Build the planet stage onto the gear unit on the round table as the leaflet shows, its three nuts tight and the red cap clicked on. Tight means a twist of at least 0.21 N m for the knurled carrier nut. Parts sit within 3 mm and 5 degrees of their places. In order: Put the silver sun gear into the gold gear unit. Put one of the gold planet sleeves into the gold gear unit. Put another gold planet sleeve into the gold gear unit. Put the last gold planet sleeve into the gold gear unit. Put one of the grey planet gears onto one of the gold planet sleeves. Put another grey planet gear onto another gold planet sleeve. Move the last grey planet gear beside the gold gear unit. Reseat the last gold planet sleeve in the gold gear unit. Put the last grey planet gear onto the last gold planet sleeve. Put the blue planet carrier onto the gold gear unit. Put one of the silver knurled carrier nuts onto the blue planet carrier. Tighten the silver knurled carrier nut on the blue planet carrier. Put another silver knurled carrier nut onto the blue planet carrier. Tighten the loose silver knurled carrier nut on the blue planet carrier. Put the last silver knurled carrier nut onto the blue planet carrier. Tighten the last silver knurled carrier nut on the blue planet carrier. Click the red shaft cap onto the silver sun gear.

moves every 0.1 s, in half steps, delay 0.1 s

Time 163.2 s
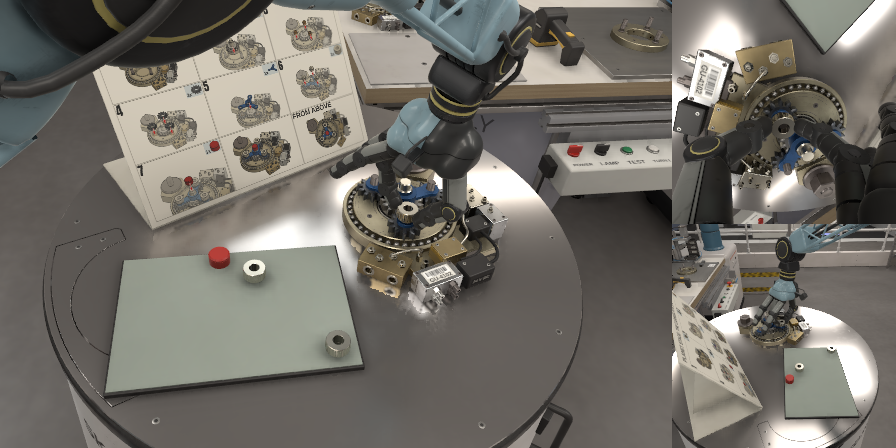C542 R531633405488599512430483569023t500475675i530611667m500521677r470611667e479514312

R499498498503596501500t500517494i500492505r500492505
R497498499502594499500i500492505m500474489r500493504
R497498499500592500500t500515495i500492504m500475490r500492504
R498498501501590502500m500476490r500493504
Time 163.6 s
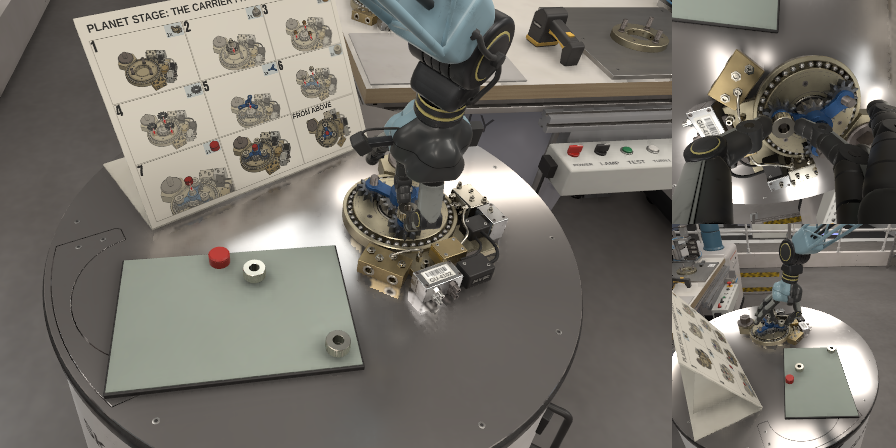C542 R531633405498599517489483598023t500475675i530601674m500522678r470602672e470505315

R498498501502590499500t500514495m500477490r500494503
R499498498502590499500i500497501m500478491r500496502e438476551
R497498499500588500500
R498498501500586500500
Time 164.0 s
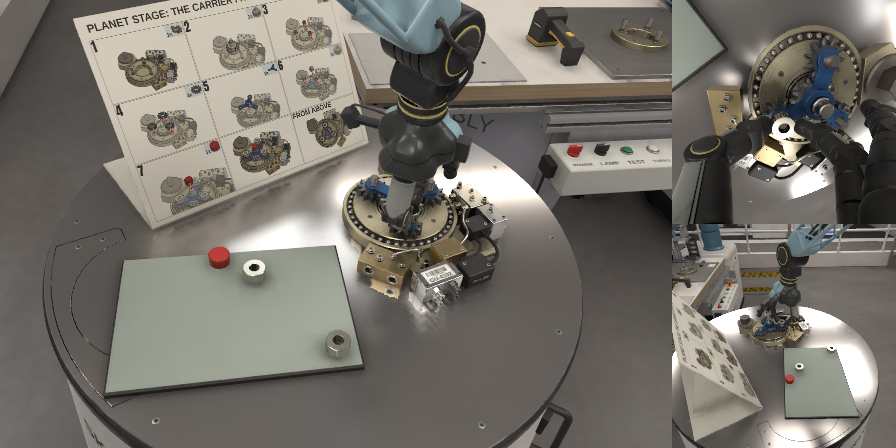C542 R531633405509598515550483585024t500475675i530596676m500522678r470595676e459500324

R500498500500586500500
R497498499502588499500
R497498499500588500500
R499498498500590500500
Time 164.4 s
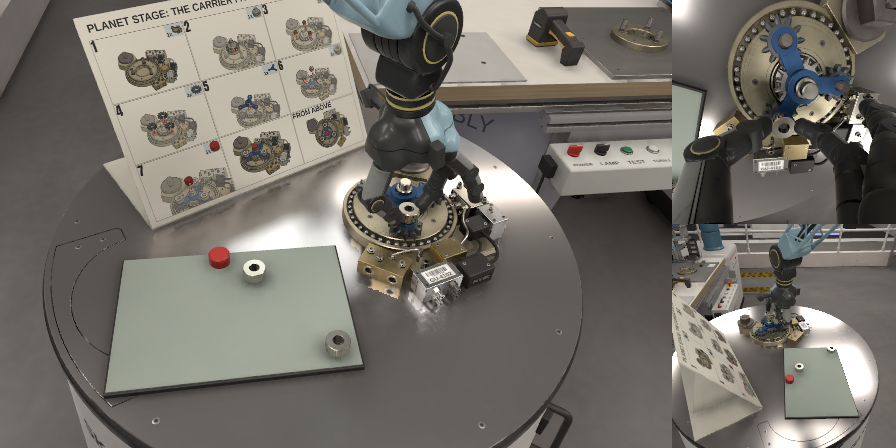C542 R531633405515599508590483540024t500475675i530595676m500522678r470595676e449500335

R500498500499590498500
R500498500499592498500
R499498498500594500500
R501498497500596500500
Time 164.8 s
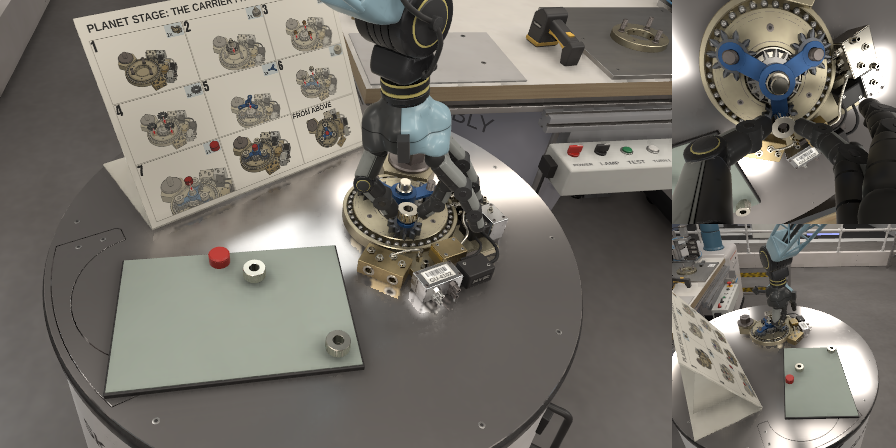C542 R531633405516599496596483478024t500475675i530595676m500522678r470595676e440504347

R501498497499596498500
R501498497499570498500
R501498497
R501498497500506500500
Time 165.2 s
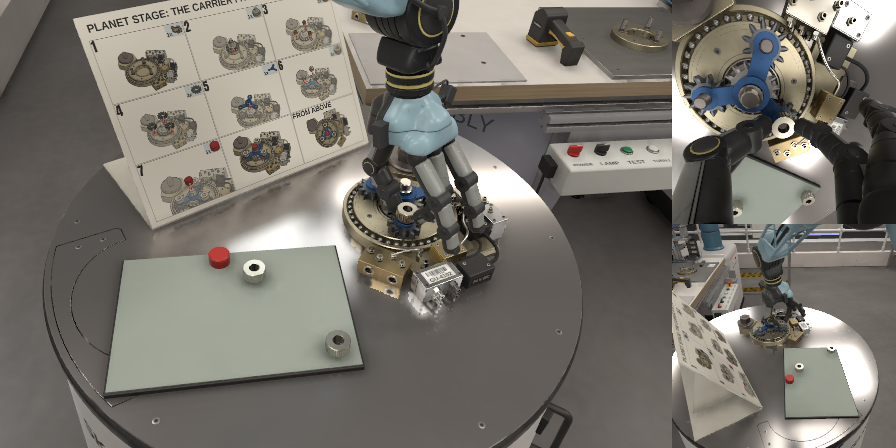C542 R531633405512598488569483430024t500474675i530595676m500521678r470595676e436511356

hold
R501498497t500513496m500481493
Rt500506498m500491497
R501496497t500499500m500499500
R501494497500494500500m500501500
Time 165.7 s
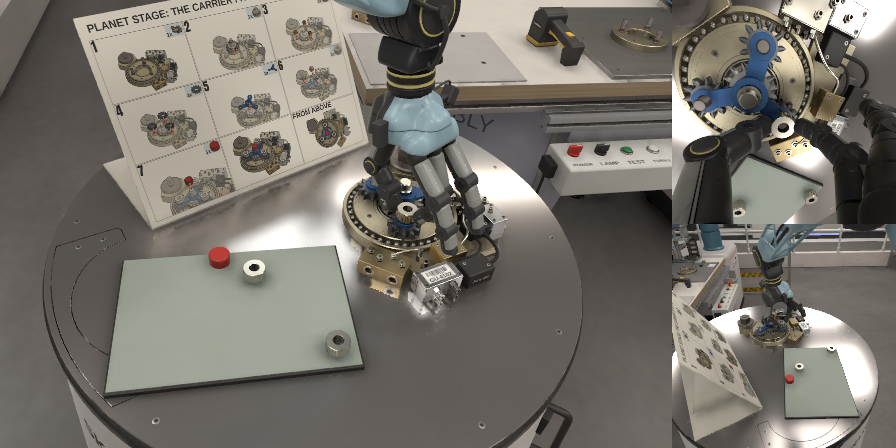C542 R531633405512598488568483429025t500473675i530595676m500521678r470595676e436512356

R501492497500486500500
R499490498500458500500t500500499m500501500
R499490498499428498500t500499500m500502500
R499494498499410498500t500498500m500503500
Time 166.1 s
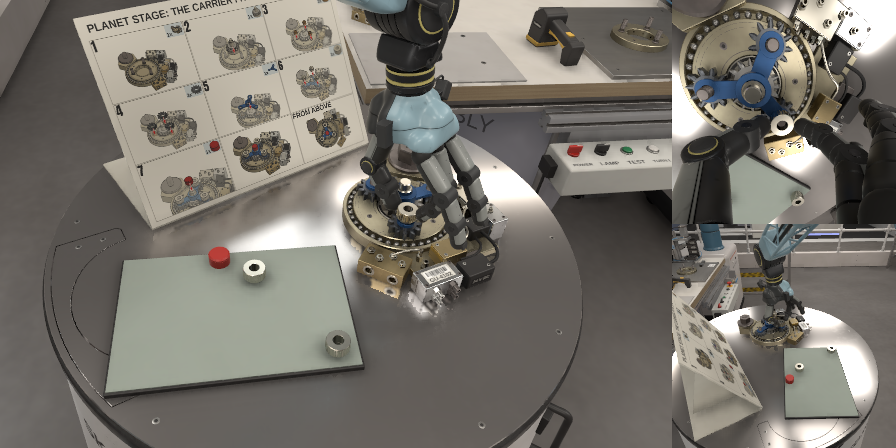C542 R531631405514598490581483444028t500472675i530595676m500523678r470595676e437510355

R501496497500406500500t500498500
R501500497500406500500
R501500497500408500500i500513493m500503500r500513493
R499498498500410500500i500516491r500519490
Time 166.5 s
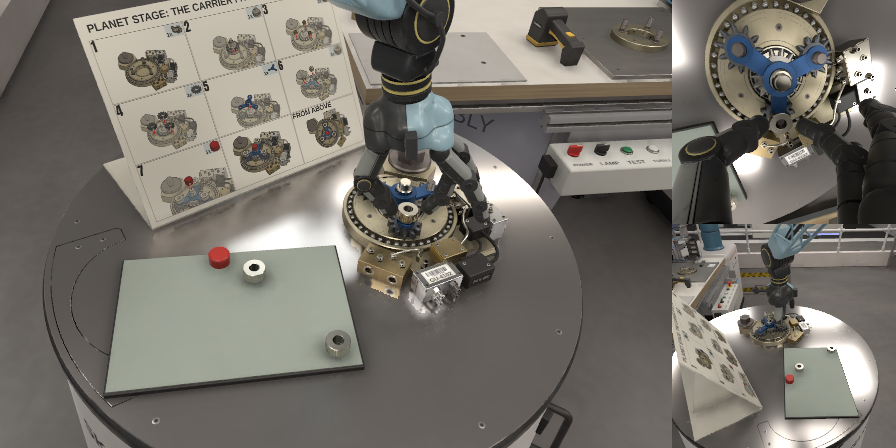C542 R532631405518598501598482506032t500470675i530595676m500525678r470595676e441502344

R499498498500412500500i500517490r500520488
R501500497500412500500i500514491r500514490
R501500497500412500500i500511492r500510492e548496446
R502500499498412501500i500510493r500508494
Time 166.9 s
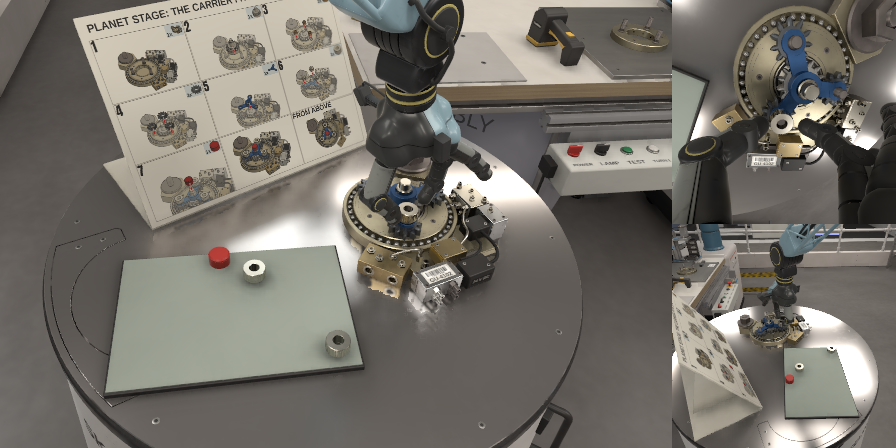C542 R531631405514598511575482563035t500470675i530616664m500528678r470617663e449498333

R502500499499412503500i500507494r500505496
R503500498501412502500r500503498
R503500498501412502500i500502498
R502500499500410500500r500502498
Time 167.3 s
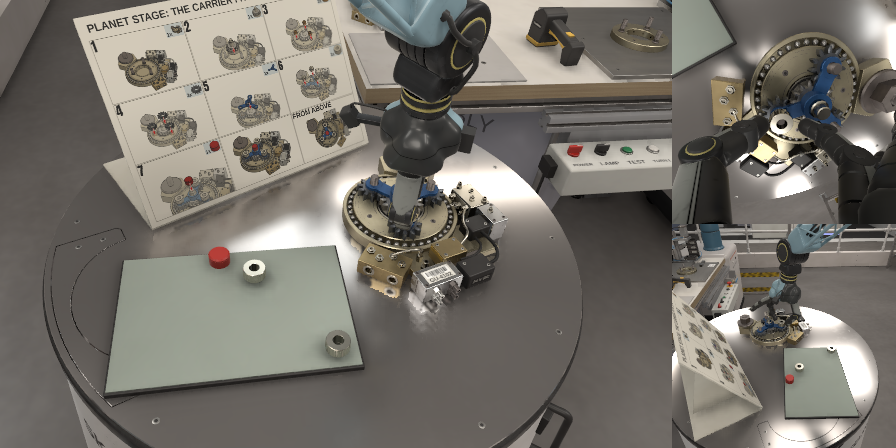C542 R532631405505598517523483596035t500470675i530623658m500528678r470623658e460500322

R500502500498408501500
R502502499498406501500
R503500501499404503500
R503500501499404503500
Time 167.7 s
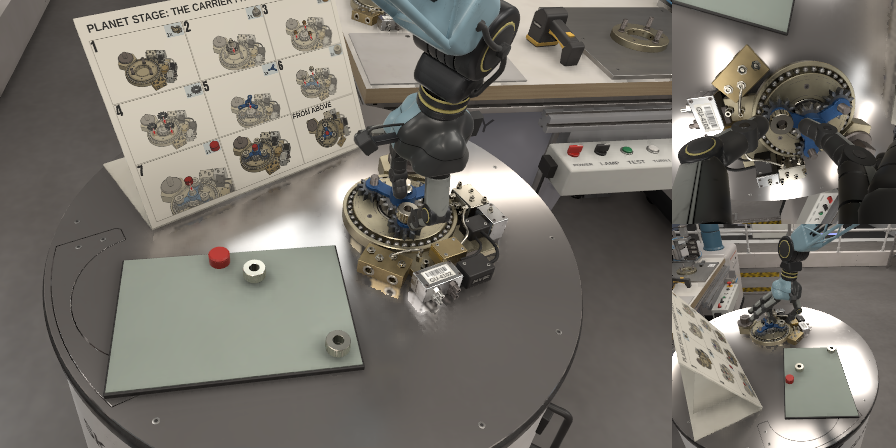C542 R531631405494599515459484590035t500470675i530625657m500528678r470625657e471506315

R503502501500404500500
R500502500500404500500
R498500501498404501500
R499500503498404501500
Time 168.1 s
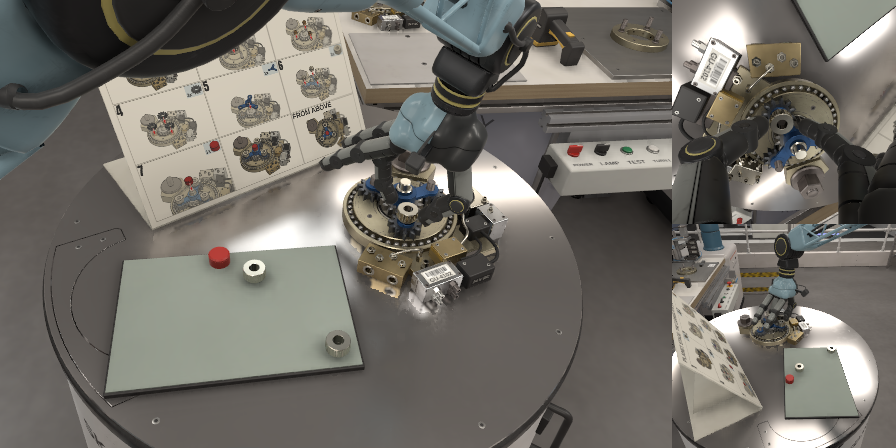C542 R531631405485599508412483543035t500470675i530625657m500528678r470625657e480515312

R499506503498404501500
R498512501499406498500
R500512500499434498500
R500506500
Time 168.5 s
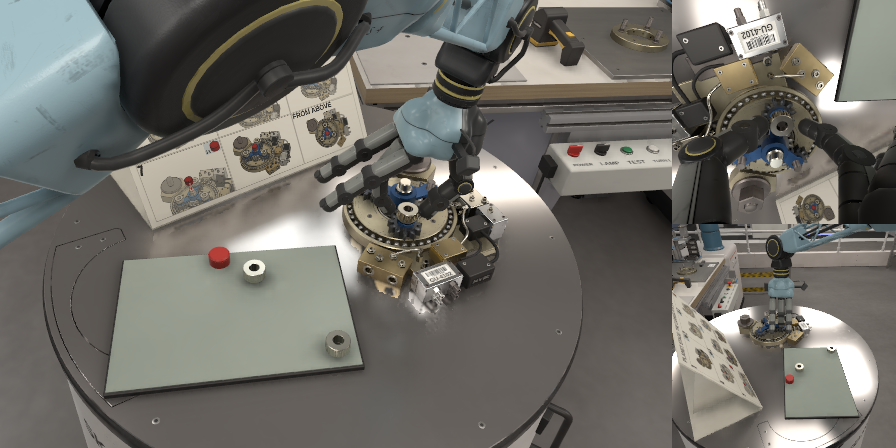C542 R531632405483599497404483479035t500470675i530625657m500528678r470625657e484524315

R500500500500496500500
hold
Rm500499500
R499502498500504500500t500503500m500496500
R499500498500506500500t500504500m500495500
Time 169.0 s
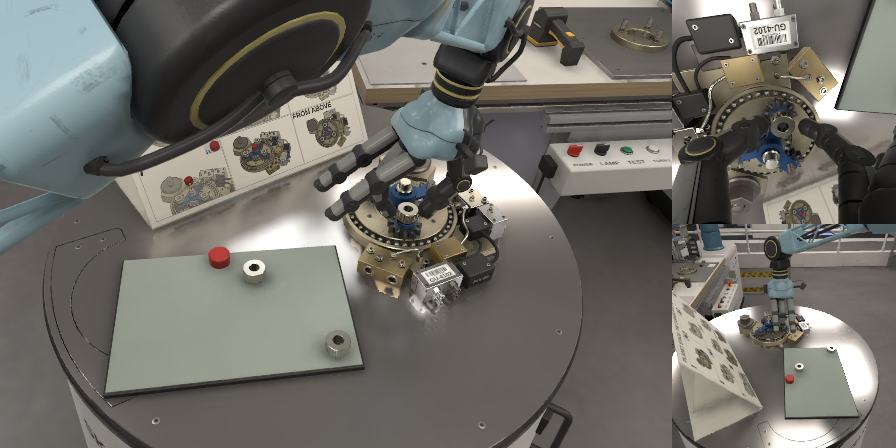C542 R531633405484599496405483474035t500470675i530625657m500528678r470625657e485525315

R499500498500510500500m500495500
R500500500500516500500t500501500m500498499
R500500500500542500500t500507498i500496504m500488496r500496504
R499498498500572500500t500515495i500493506m500476490r500493506
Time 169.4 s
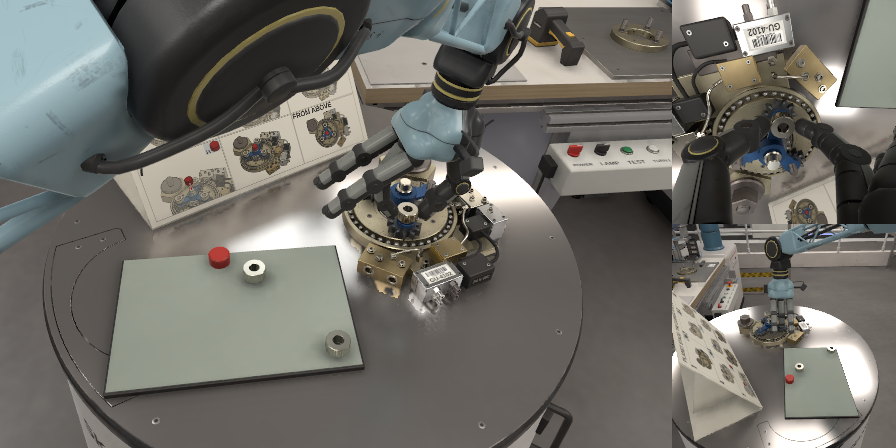C542 R531633405483599497403483481028t500472676i530625657m500523678r470625657e484525315

R501498497501592502500t500523491i500493506m500466483r500493506
R501498497501596502500i500492506m500467484r500492506
R501498497503598501500t500523491i500492506r500492506
R499498498502596499500t500521492i500492506m500468485r500492506
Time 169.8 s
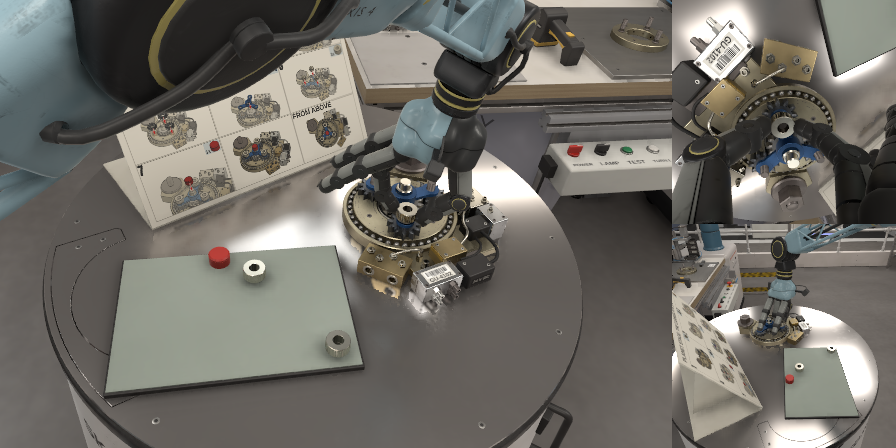C542 R531633405484598506409483537024t500474675i530617663m500521677r470617663e482519313

R499496498502596499500i500492505m500469486r500492505
R499496498501596502500i500492505r500492505
R499496498501596502500t500520493i500492505r500493504e451456521
R499498498503592501500t500519493i500492505m500470487r500492504
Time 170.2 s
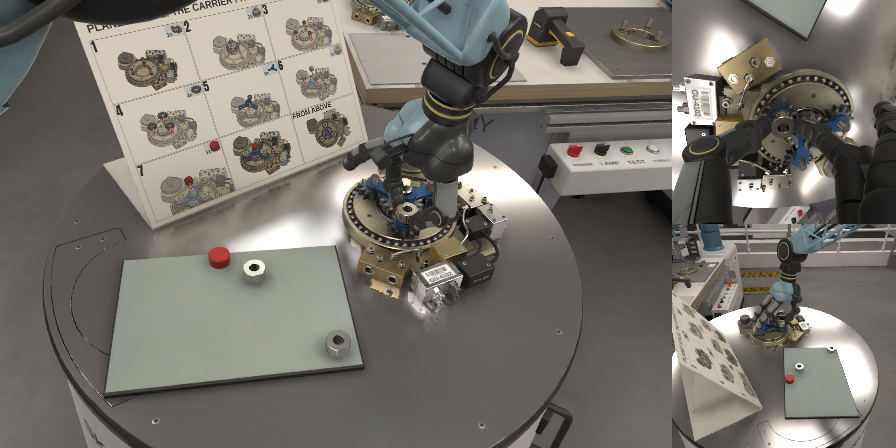C542 R531633405492599515453483587023t500474675i530607670m500521677r470607670e474509314

R497496499502592499500
R497496499500592500500m500472487r500494503
R497498499500590500500t500518493m500472487r500494503
R498498501500588500500t500518494m500473488
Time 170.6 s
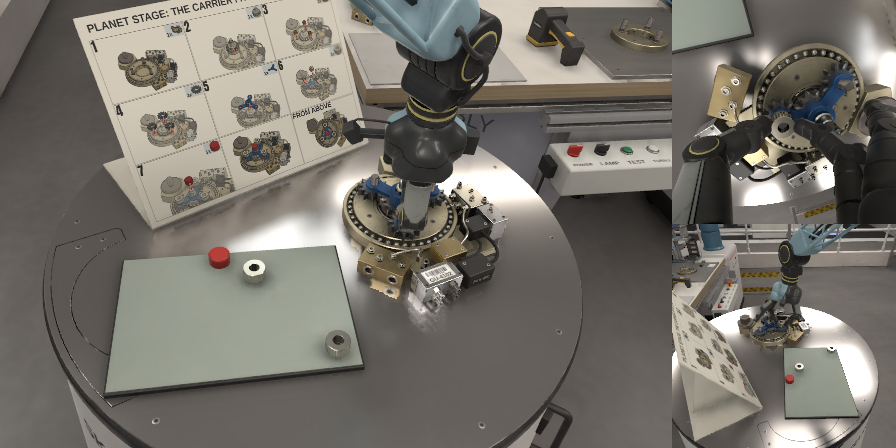C542 R531633405503599517516483597024t500474675i530600675m500521677r470599674e464502320

R497498499502588499500t500517494
R498498501502586499500
R498498501500586500500m500474489
R498498501500588500500
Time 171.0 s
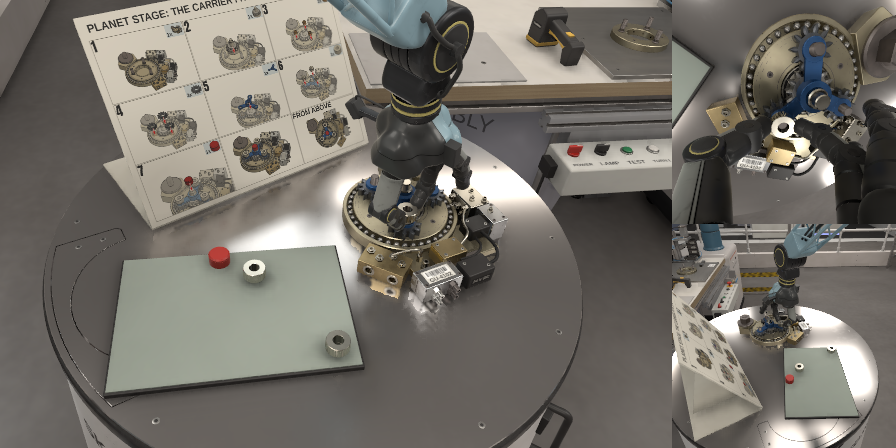C542 R531633405512598512570483569024t500474675i530599675m500521677r470595676e453499330

R498498501500588500500
R498498501499588498500
R501498502499590498500
R501498502499594498500
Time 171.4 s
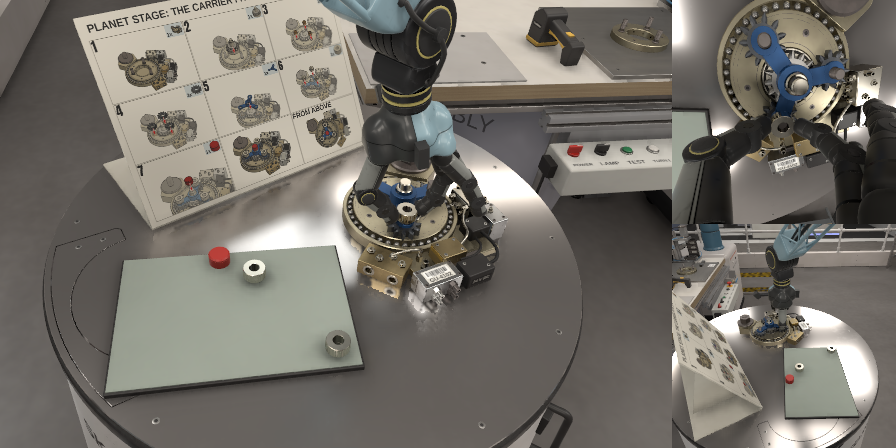C542 R531633405516599503597483515024t500474675i530599675m500521677r470595676e444501342

R501498502500596500500
R501498502500596500500t500516495m500476490
R503500501500592500500e480544552
R503500501499564498500t500515495m500478491
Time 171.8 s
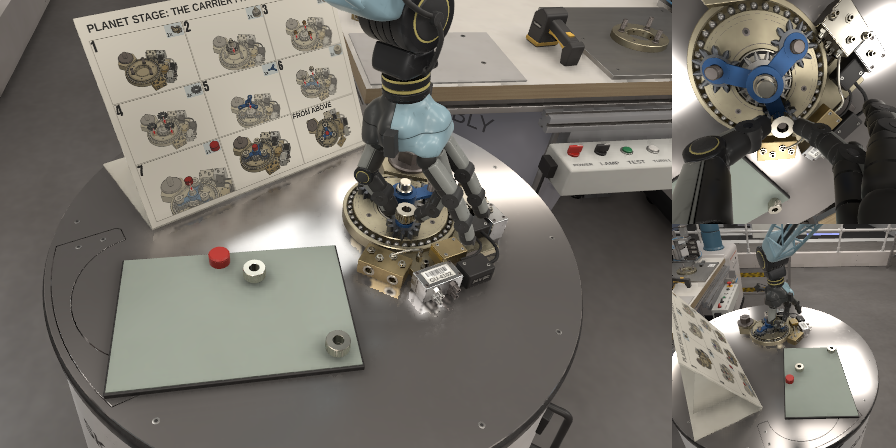C542 R531633405514599492586483451023t500474675i530599675m500520677r470595676e437508353

Rm500479491
Rt500515495m500480491
Rt500514495m500480492
Rt500511497m500484494
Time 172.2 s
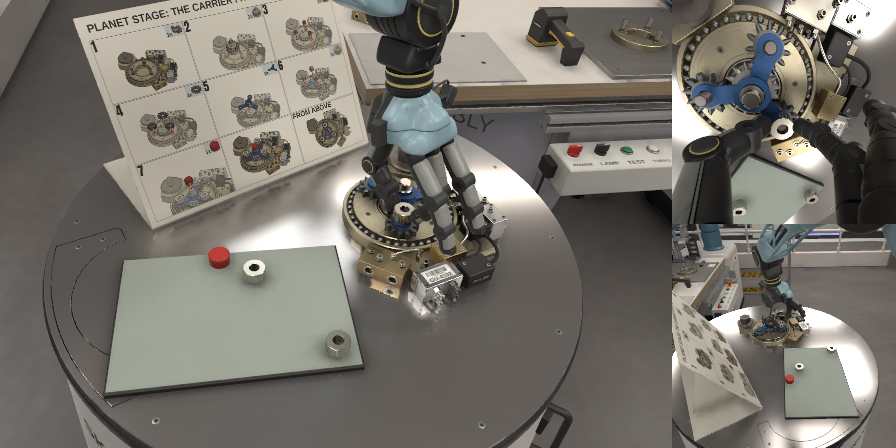C542 R531633405512599488569483429024t500473675i530599675m500520677r470595676e435512357

R504498495t500504499m500494498
Rt500499500m500501500
R502496496500494500500
R502494496500482500500m500501500
R498492497500452500500t500500499m500501500
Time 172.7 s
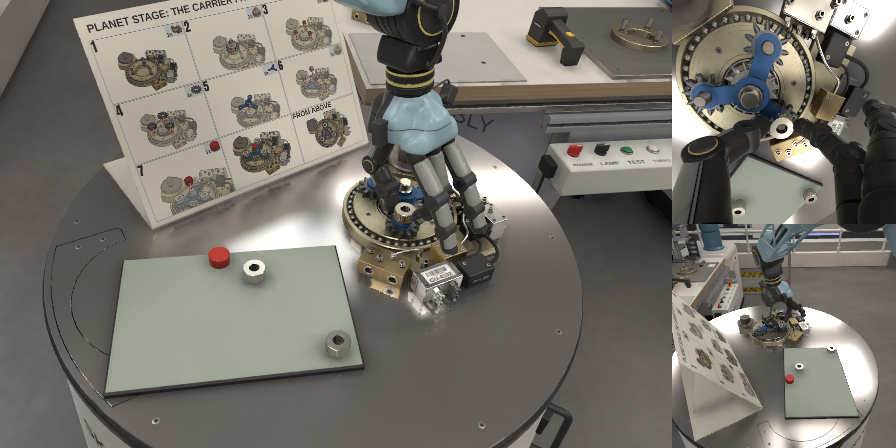C542 R531633405512598488570483430028t500471676i530599675m500522678r470595676e435512357

R492490496497422499500t500498500m500502500
R494492494499406498500t500498500m500503500
R496496498500404500500i500505497m500503500r500505497
R499500498500408500500i500514491m500504500r500517491
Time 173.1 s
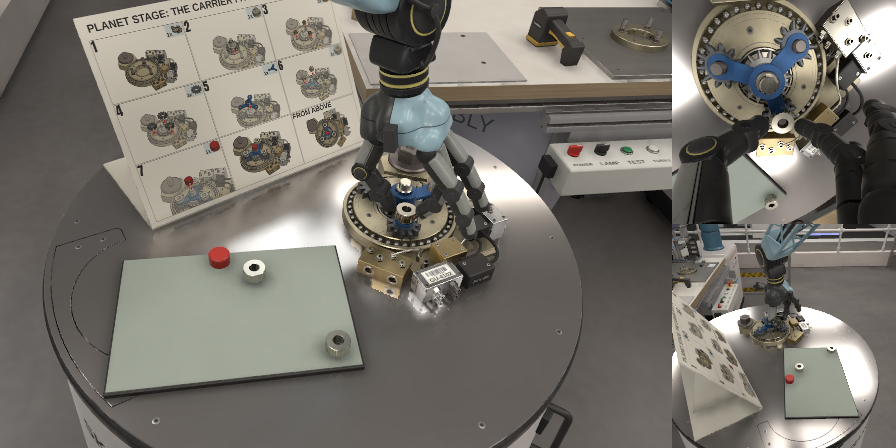C542 R531631405517598494594482470030t500470676i530599675m500523678r470595676e437505350

R501500497500410500500t500501500i500519487r500517491
R501498497500410500500m500503500r500516490
R501498497500410500500i500512491r500513491
R502502499500410500500i500508494r500511491
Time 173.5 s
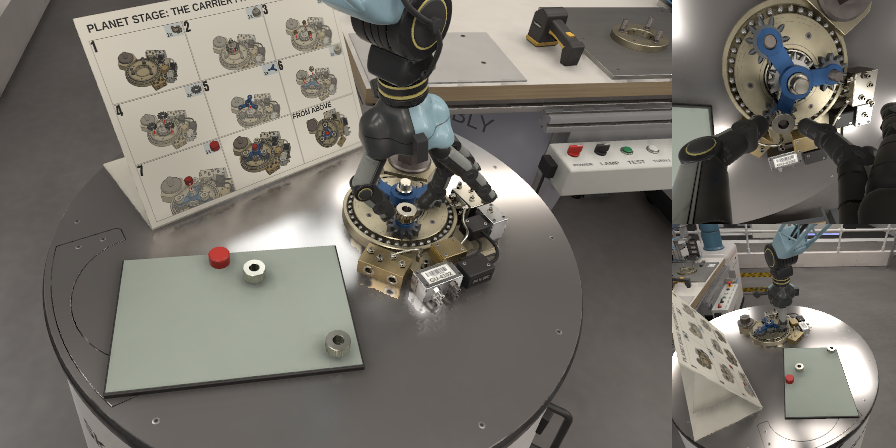C542 R530631405517598505593482533034t500470676i530616664m500527678r470612667e444499339

R501512497499412503500r500508493
R502520496499422503500t500499500i500502498r500505496
R503514498501454502500
Ri500501499r500501499
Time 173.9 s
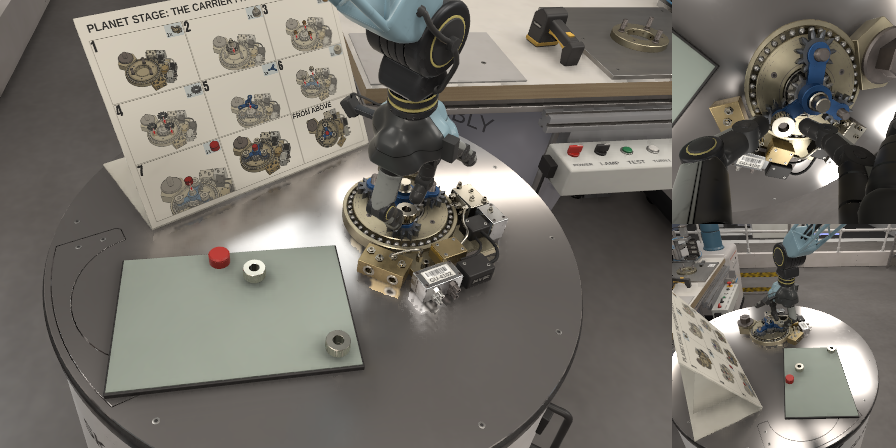C542 R530633405510599513557483581035t500470675i530624658m500528678r470623658e455499328

Ri500504497
hold
R502502499500500500500i500502498r500504497
Rm500499500r500504497
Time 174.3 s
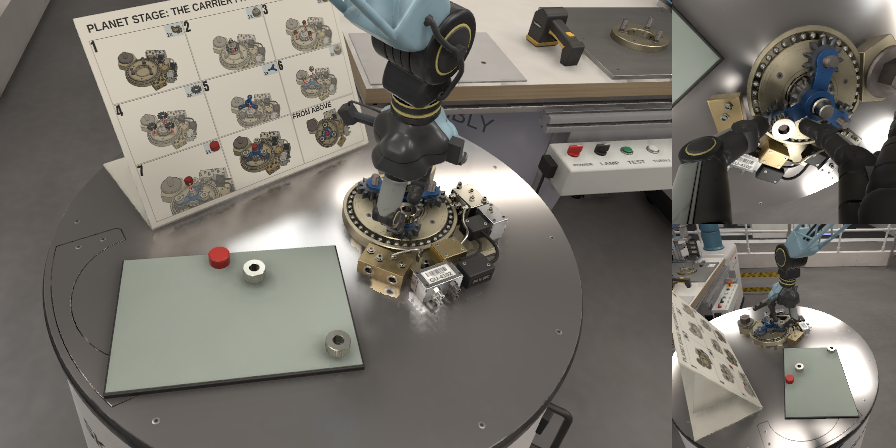C542 R530633405509599515551483584036t500469676i530624657m500528678r470621660e457499326

R500500500500502500500t500503500m500496500
R502500499500504500500t500507500m500495500
R503500498500506500500t500504500m500495500
R502500499500508500500t500504500m500495500
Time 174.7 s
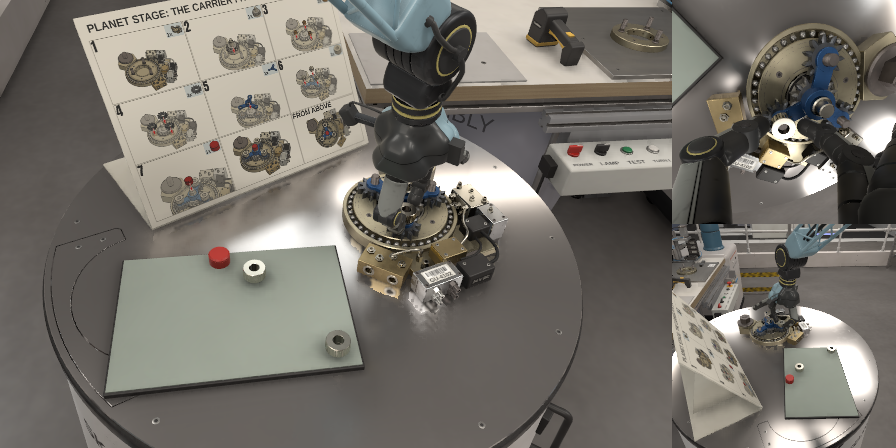C542 R531634405509599514552483584030t500472676i530625657m500525678r470624658e457500327

R501498502500508500500t500499500m500495500
R500498500500508500500t500507498i500498502m500489496r500500499
R500500500500514500500t500518494i500493506m500475489r500497502
R502500499500522500500t500528488m500463480r500494505
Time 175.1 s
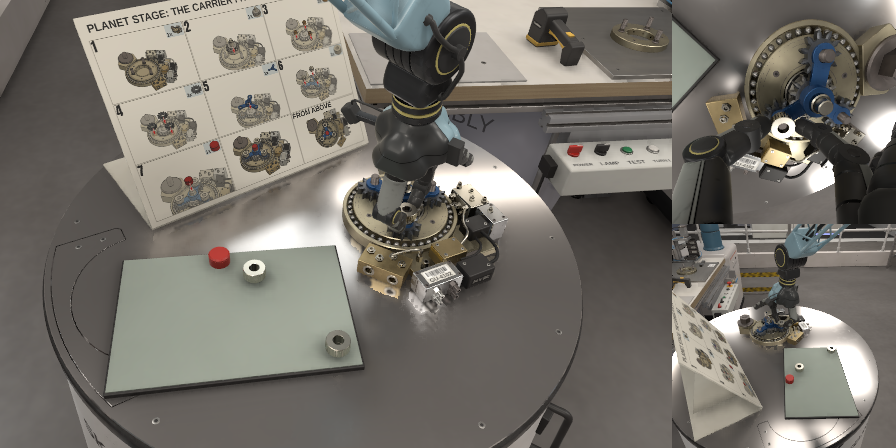C542 R531634405510599514556483581026t500473676i530625657m500522678r470623659e456500328

R502498499500528500500i500492506m500463480r500493505
R503498501502532499500t500528488i500492506m500462480r500495504
R506498501502534499500i500492506r500496503
R507498500502534499500i500492505r500499501
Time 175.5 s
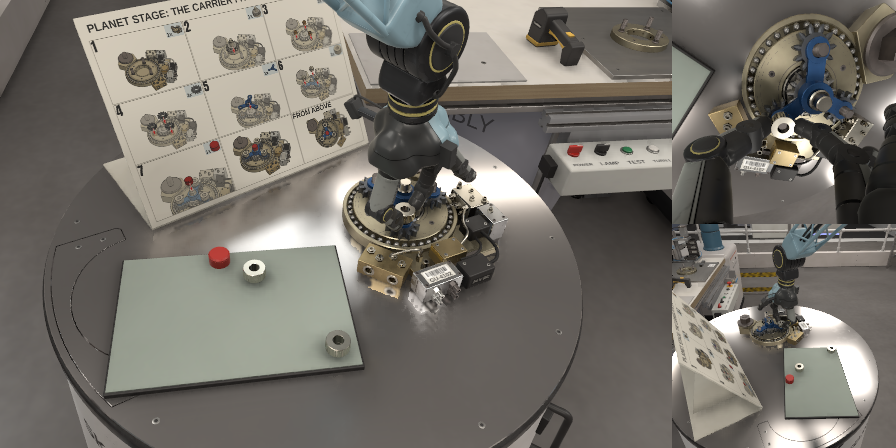C542 R531634405512599512570483570023t500474675i530615664m500521677r470610669e453499331

R507498503502528499500i500492505
R503498505502518499500t500527489i500492505m500464481r500499501
R503498505502512499500i500492505
R503498505502512499500i500492504m500465482
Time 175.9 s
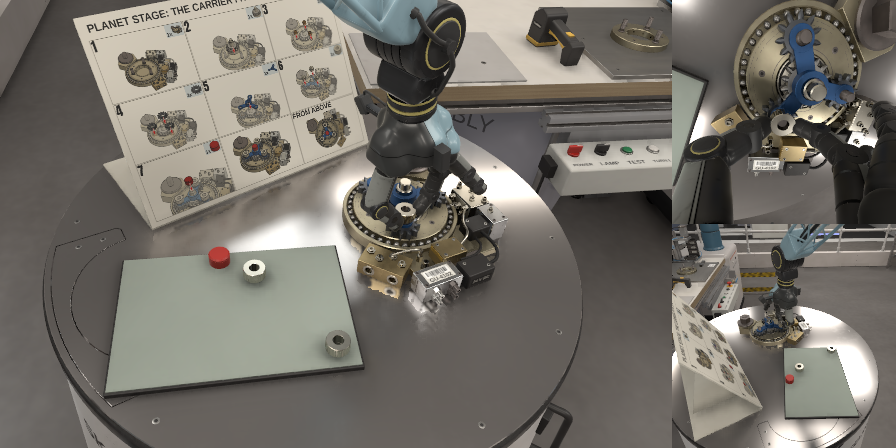C542 R531634404514599509581483556022t500474675i530606671m500519677r470609670e450500334

R500500500500498500500
hold
Ri500496502
hold
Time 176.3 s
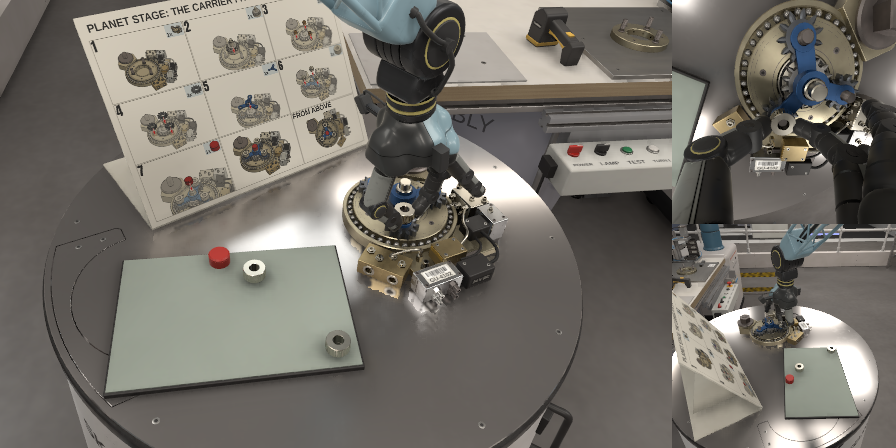C542 R531634404513599509581484556021t500475675i530598675m500519677r470607671e450500334

R501500502
Rt500519493i500499500m500474489r500501499
R501498502t500506498i500501499m500492497r500501500
R501496502t500499500i500502499m500500501r500501500
R501494502m500501500
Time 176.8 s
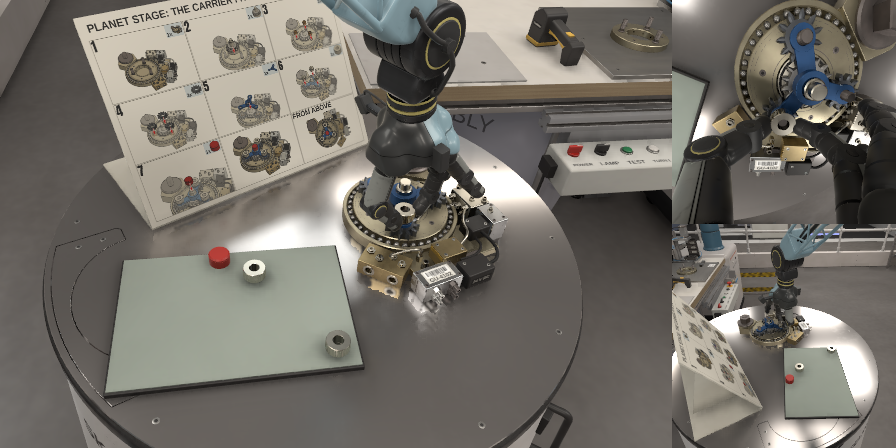C542 R531634404513599509581484556022t500474675i530594676m500520677r470605672e450500334

R500486500
R498466497500498500500t500500499m500501499
R491448482498488501500t500498499m500503499
R474452443497462502500t500495500i500510495m500507500r500507495
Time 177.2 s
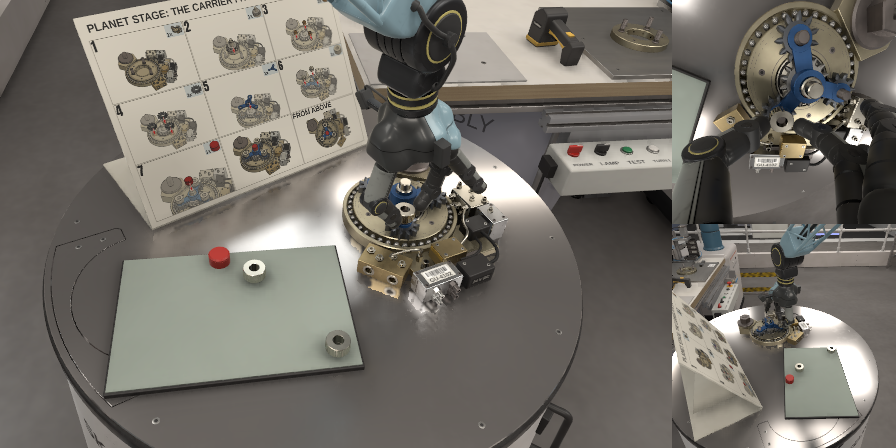C542 R531631404514599509581484556026t500472676i530596676m500521678r470606672e449498333

R457472404494436506500i500518489m500507501r500511492
R448488383491424508500t500498501i500519489r500509493
R447498381490420507500i500516489r500514489
R445506385489420505500i500511491m500502500r500512490
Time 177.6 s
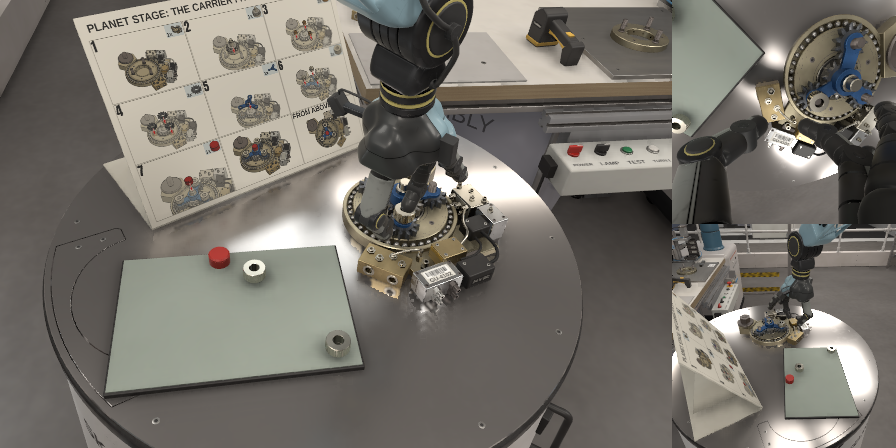C542 R524624388507599510555488582037t500468676i530612667m500528678r470611668e449488317

R444514384488420503500i500507494
R444524384485420503500m500501500r500505496
R447536393487426502500i500503498r500505496
R460546423489446502500r500505496
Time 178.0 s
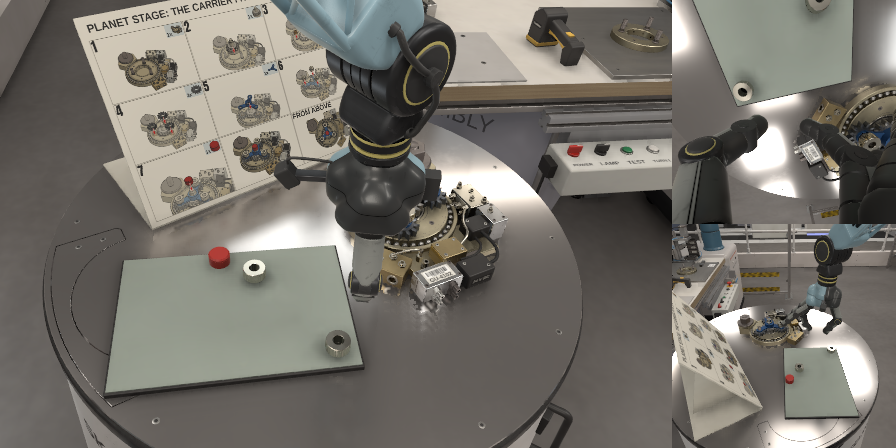C542 R512626365502600505502495600038t500468676i530623658m500530678r470619662e447480302

R479550454494470502500r500503497
R491534482497488502500
R497514495498496501500
Rr500501499
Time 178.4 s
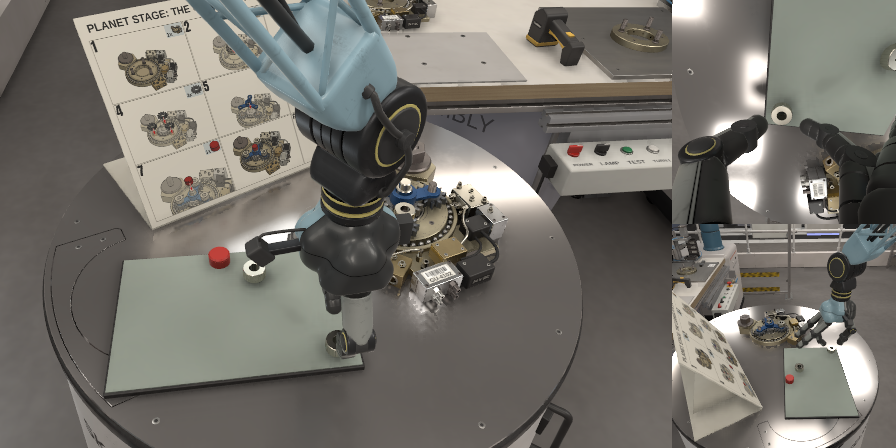C542 R507635354500600501475499597038t500468676i530625657m500530678r470624658e449480298

hold
R500502500
R500512500
R501522497498500501500
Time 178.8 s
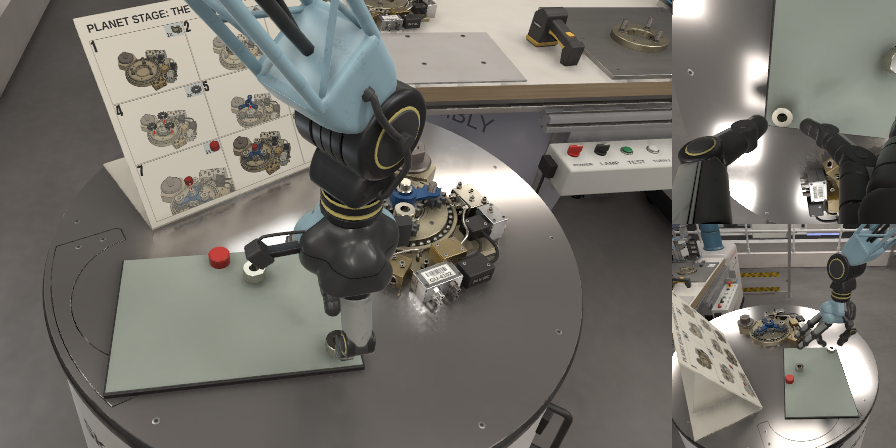C542 R507635353500600501475500597038t500468676i530625657m500530678r470624657e449480298

R501526497
R502522499
R500516500
R500512500
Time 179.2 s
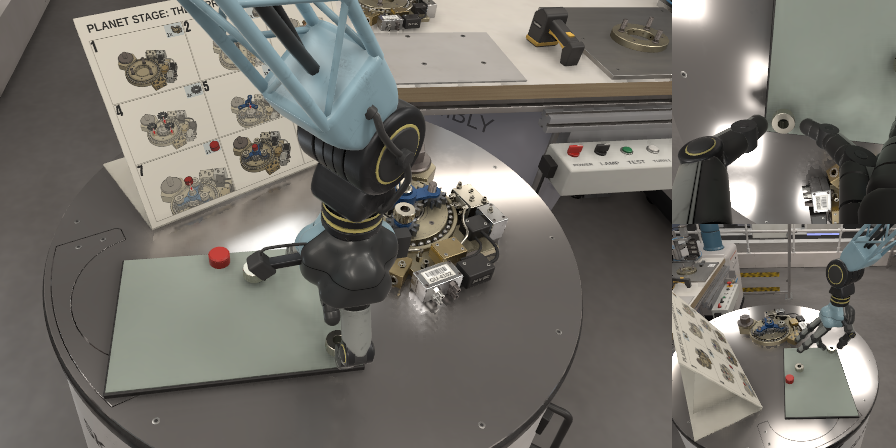C542 R507639353500600500475500597038t500468676i530625657m500530678r470624657e452483299

hold
R499502498
hold
hold
